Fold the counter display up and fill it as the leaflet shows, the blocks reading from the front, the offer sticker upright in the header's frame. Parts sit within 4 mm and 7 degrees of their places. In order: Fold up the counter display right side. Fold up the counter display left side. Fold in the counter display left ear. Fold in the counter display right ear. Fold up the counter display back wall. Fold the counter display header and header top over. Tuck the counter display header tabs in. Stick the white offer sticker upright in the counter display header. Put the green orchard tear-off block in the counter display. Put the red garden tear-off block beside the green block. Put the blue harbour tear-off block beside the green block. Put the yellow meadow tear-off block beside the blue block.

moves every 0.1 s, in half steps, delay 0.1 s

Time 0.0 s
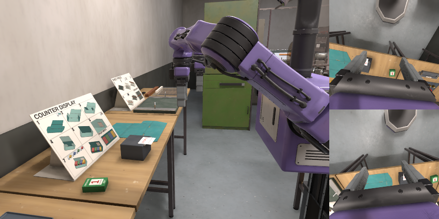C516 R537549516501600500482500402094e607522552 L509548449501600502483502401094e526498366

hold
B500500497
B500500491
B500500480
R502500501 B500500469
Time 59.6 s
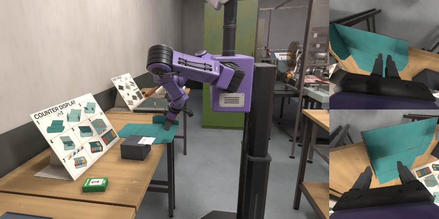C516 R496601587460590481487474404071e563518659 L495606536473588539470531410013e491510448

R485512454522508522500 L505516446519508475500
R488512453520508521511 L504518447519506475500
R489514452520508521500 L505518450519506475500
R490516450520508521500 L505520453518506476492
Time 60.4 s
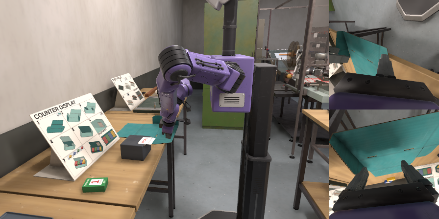C516 R492606571442581506483494402093e527516638 L497612519500581558475556421000e502511426

R495550465 L504564491501500498500
R499546483 L503552502
R502530494 L503532507
R502516501
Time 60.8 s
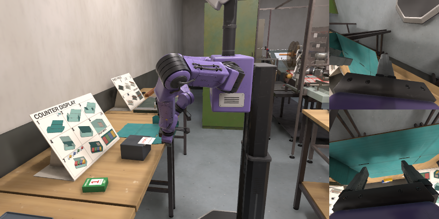C516 R490614564438577511483500402093e517523626 L497622516502580560475558423000e500518425

hold
hold
hold
hold
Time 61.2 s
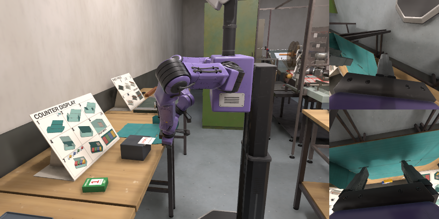C516 R491616564437577510483499402093e516525626 L497624517502580560475558423000e500521425

R500500500
hold
R503500499
hold
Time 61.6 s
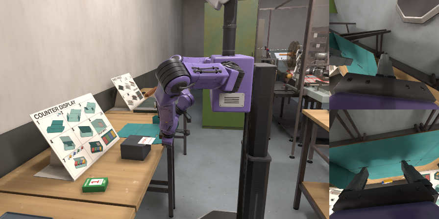C516 R491616564438577510483499401093e516525626 L497624517502580560475558423000e500521425

R503498499
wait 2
R502500501
hold
R500506500
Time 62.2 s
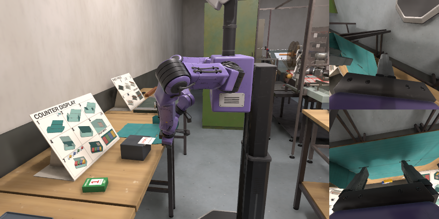C516 R491616564438577510483499401093e516525626 L497624517502580560475558423000e500521425

R500514500
R500522500
R500526500
R500526500
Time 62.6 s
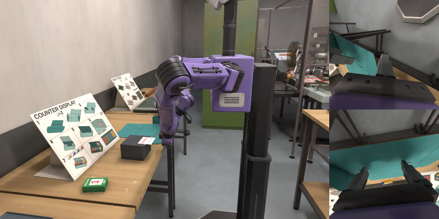C516 R491618564437577510483499401093e516526625 L497624517502580560475558423000e500521425

R500522500
R500522500
hold
R500520500
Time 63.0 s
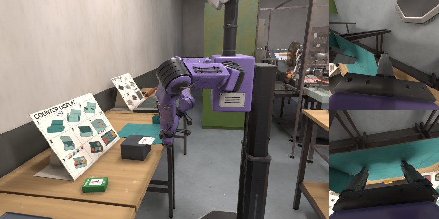C516 R491619564436576511483499401093e516527624 L497624517502580560475558423000e500521425

hold
R500518500
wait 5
L499502509
L499504516
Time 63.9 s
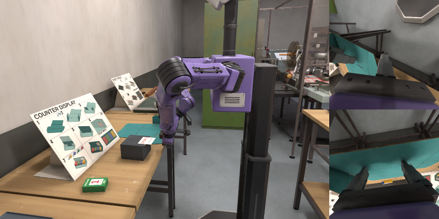C516 R491619564436576511483499401093e515527624 L497624517502580560475558423000e500521425

L500506524
L499504526499500497500
L499492523
L499480516e497490505
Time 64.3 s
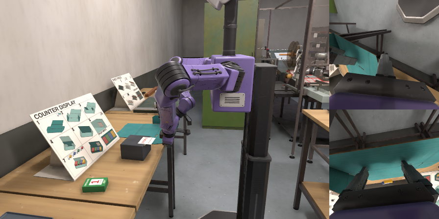C516 R491619564436576511483499401093e515527624 L497624519502580560475558423000e499523426

L499466512
L498458513
L493458514
L487462515
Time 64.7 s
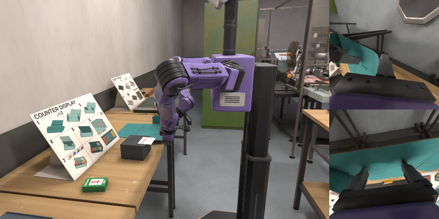C516 R491619564436576511483499401093e515527624 L498621521502581559476558422000e498521427

L476468515
L466474518
L461480519
L458482520
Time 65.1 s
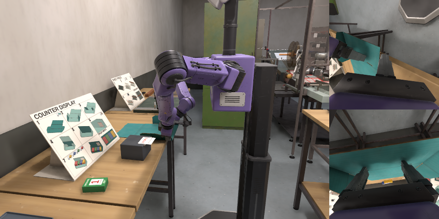C516 R491619564436576511483499402093e515527624 L496615524503581559476558422000e497514430

L458484520e492460545
L456486519501500498500
L455488520501500496500
L457486522499500490500
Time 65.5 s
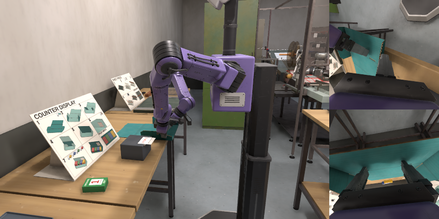C516 R491619564436576511483499402093e515527624 L490613526503581559476558422000e495507438

L461488522499500487500
L466488525497500486500
L471492529499500487500
L477498535
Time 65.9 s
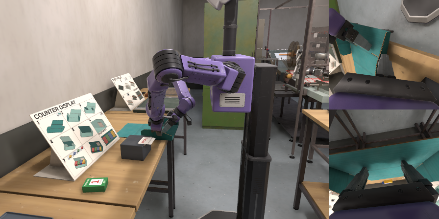C516 R491619564436576511483499402093e516527625 L484611530508581558479558422000e495514434

L486504539
L492510540
L498514539
L501518534e482500541
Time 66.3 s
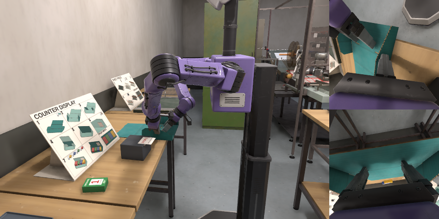C516 R491619564436576511483499402093e516527624 L482611535511581558481559421000e493517438

L501518527
L501518520
L498512513
hold
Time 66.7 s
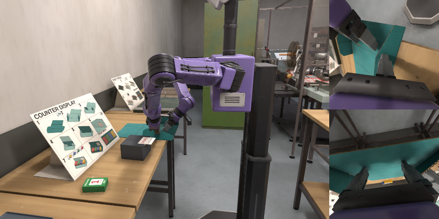C516 R491619564436576511483499402093e515527624 L482613540511581558481559421000e490517443

hold
L498504503
hold
hold
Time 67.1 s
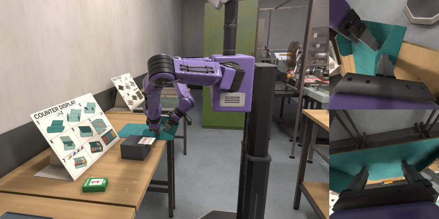C516 R491619564436576511483499402093e515527624 L483614540511581558481559421000e490518444

hold
hold
hold
L495498497
